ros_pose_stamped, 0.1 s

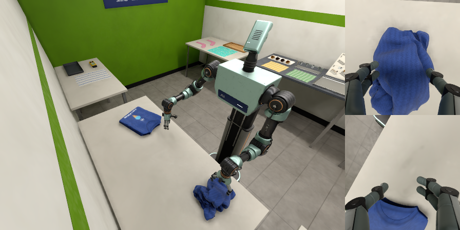R 372 -383 902, 0 -1 -100, 76 65 0, 60, tips 0 -39 146, 12 38 147, -12 38 147. L 413 254 907, 0 0 -100, 0 100 0, 100, tips 0 59 146, 12 -58 147, -12 -57 147. Base. Camera 912 438 1895, -44 -61 -67, -81 59 0
right_pose: {position: {x: 0.3721, y: -0.3831, z: 0.9016}, orientation: {x: 0.420, y: 0.908, z: -0.002, w: 0.002}}
right_gripper: {position: 0.0598}
right_thumb: {thumb_x: 0.0000, thumb_y: -0.0389, thumb_z: 0.1457}
right_index: {index_x: 0.0115, index_y: 0.0379, index_z: 0.1466}
right_middle: {middle_x: -0.0115, middle_y: 0.0379, middle_z: 0.1466}
left_pose: {position: {x: 0.4135, y: 0.2539, z: 0.9069}, orientation: {x: 0.000, y: -1.000, z: 0.000, w: 0.002}}
left_gripper: {position: 0.0996}
left_thumb: {thumb_x: 0.0000, thumb_y: 0.0590, thumb_z: 0.1456}
left_index: {index_x: 0.0115, index_y: -0.0579, index_z: 0.1466}
left_middle: {middle_x: -0.0115, middle_y: -0.0575, middle_z: 0.1467}
base: {forward: 0.0000, left: 0.0000, turn_left: 0.000}

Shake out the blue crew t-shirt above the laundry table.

right_pose: {position: {x: 0.3717, y: -0.3830, z: 0.9018}, orientation: {x: 0.420, y: 0.908, z: -0.002, w: 0.003}}
right_gripper: {position: 0.0597}
right_thumb: {thumb_x: 0.0000, thumb_y: -0.0384, thumb_z: 0.1457}
right_index: {index_x: 0.0115, index_y: 0.0382, index_z: 0.1464}
right_middle: {middle_x: -0.0115, middle_y: 0.0382, middle_z: 0.1464}
left_pose: {position: {x: 0.4152, y: 0.2530, z: 0.8836}, orientation: {x: 0.001, y: -1.000, z: 0.000, w: 0.000}}
left_gripper: {position: 0.1003}
left_thumb: {thumb_x: 0.0000, thumb_y: 0.0593, thumb_z: 0.1456}
left_index: {index_x: 0.0115, index_y: -0.0583, index_z: 0.1466}
left_middle: {middle_x: -0.0115, middle_y: -0.0585, middle_z: 0.1466}
